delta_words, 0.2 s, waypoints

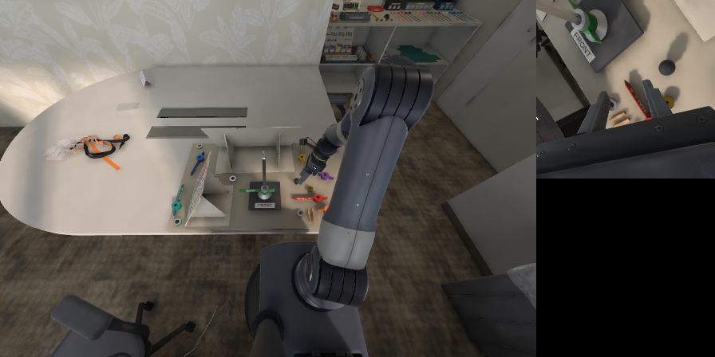R 145 643 436, -41 90 -18, 30 32 90, 48. Base. Head 0 56. Camera 778, 0 83 56, 100 0 0

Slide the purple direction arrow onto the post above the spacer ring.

R right 21 down 2 away 6 tipnear 2 cw 4 tipright 7 B500500500
